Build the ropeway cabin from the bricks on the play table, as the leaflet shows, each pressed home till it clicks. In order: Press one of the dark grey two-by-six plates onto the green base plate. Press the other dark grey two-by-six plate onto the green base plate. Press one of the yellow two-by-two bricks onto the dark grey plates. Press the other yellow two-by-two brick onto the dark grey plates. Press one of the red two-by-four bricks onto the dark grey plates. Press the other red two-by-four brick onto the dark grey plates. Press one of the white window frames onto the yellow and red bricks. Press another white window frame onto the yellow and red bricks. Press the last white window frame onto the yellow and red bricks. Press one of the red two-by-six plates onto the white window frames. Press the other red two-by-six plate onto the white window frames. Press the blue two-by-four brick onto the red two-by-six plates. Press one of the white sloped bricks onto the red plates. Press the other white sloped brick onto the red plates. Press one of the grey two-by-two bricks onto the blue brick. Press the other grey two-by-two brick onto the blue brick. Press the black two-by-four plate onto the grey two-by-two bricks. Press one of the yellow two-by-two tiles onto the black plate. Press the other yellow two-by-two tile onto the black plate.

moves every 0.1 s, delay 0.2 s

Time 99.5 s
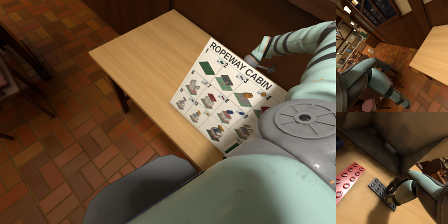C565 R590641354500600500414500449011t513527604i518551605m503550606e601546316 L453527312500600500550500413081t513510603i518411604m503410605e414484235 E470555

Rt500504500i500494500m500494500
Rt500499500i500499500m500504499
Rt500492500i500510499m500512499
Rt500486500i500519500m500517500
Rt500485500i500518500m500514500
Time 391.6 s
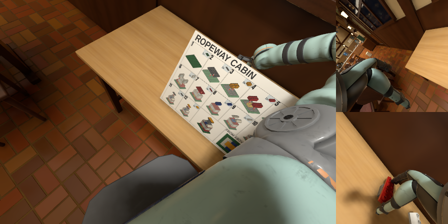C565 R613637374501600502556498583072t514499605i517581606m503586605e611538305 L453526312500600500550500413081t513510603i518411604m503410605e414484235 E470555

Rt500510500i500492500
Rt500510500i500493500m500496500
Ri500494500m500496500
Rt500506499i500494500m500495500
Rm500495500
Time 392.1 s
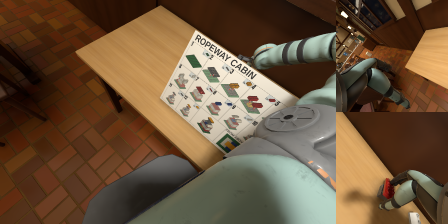C565 R613637374501600502556498583055t513509606i518573606m503579605e611538305 L453526312500600500550500413081t513510603i518411604m503410605e414484235 E470555

Rt500505499i500494500m500494500
Rt500508498i500490498m500491499
Rt500502500i500497500m500499500
Rt499499501i500501500m500502500
Rt499494501
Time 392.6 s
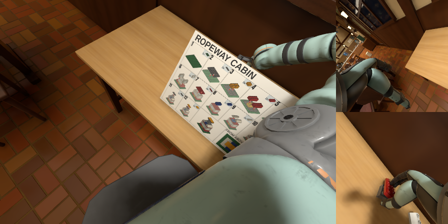C565 R613637374501600502556498583043t513515605i518569606m503572605e611538305 L453526312500600500550500413081t513510603i518411604m503410605e414484235 E470555

Rt498493501
Rt498492500
Rt497492500
Rt499492500
Rt500493499
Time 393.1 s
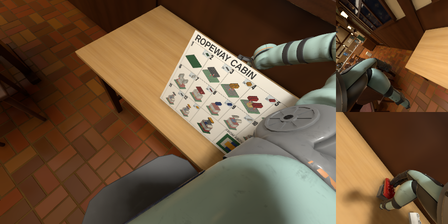C565 R613637374501600502556498583052t511508606i518571606m503574605e611538305 L453526312500600500550500413081t513510603i518411604m503410605e414484235 E470555

Rt500492499
Rt499491498
Rt499494499
Rt499494498
Rt500495498
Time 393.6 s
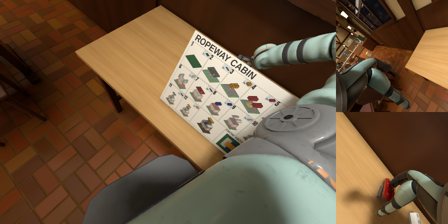C565 R613637374501600502556498583064t510495605i518570606m503574605e611538305 L453526312500600500550500413081t513510603i518411604m503410605e414484235 E470555

hold
R499497498t500498499
Rt500501500
R499497498t500502501
R499497498t500500501
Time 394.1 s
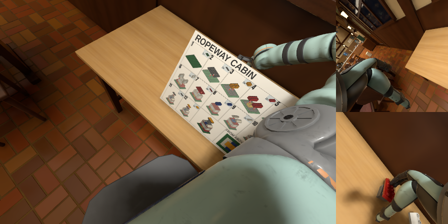C565 R613637373501600502556498583071t509489602i518570606m503574605e611538305 L453526312500600500550500413081t513510603i518411604m503410605e414484235 E470555

Rt500499500
R499497498t500496498
R499496498t500494498
hold
R499497498
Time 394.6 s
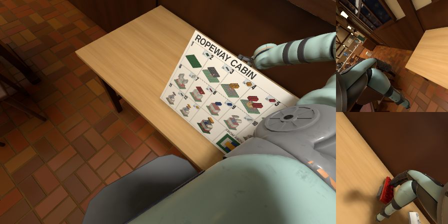C565 R613636373501600502556498583071t509489603i518570606m503574605e611538305 L453526312500600500550500413081t513510603i518411604m503410605e414484235 E470555

Rt499498499
R499497498
Rt500498499
R499497498
R500496498t500499500
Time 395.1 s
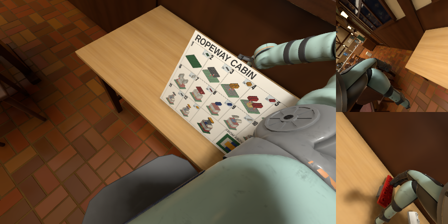C565 R612636373501600502556498583077t508483600i518570606m503574605e612537305 L453526312500600500550500413081t513510603i518411604m503410605e414484235 E470555

R500496499
R500496499
R500496498
R500495498
hold
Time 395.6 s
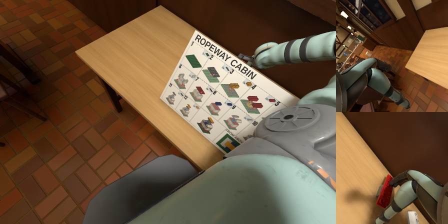C565 R612635373501600502556498583077t509483600i518570606m503574605e612536304 L453526312500600500550500413081t513510603i518411604m503410605e414484235 E470555

R499497499
hold
hold
R500493499
R500487499499500500500
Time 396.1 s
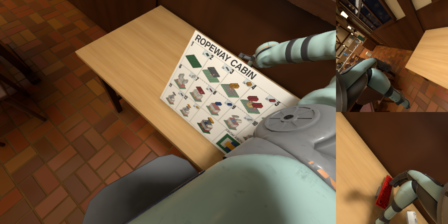C565 R612634373501600502556498583078t509482600i518570606m503574605e612536304 L453526312500600500550500413081t513510603i518411604m503410605e414484235 E470555

R499482499
R499478499499500501500
R499480499
R500485499
R500492499
